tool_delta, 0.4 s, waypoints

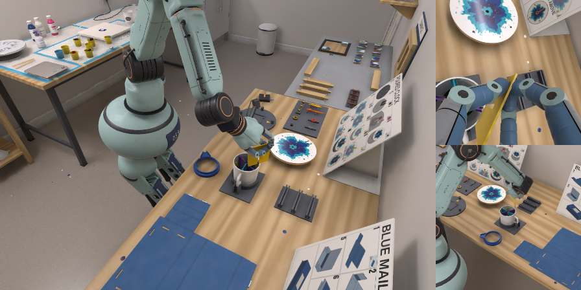R 153 552 627, 63 72 28, 42 -1 -91, 0, tips 0 -8 147, 5 5 146, -6 4 145. Base. Camera 737, 0 66 75, 100 -1 0

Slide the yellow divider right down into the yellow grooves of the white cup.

R470454480471499530510t500520488i486483487m518489487 B500500500
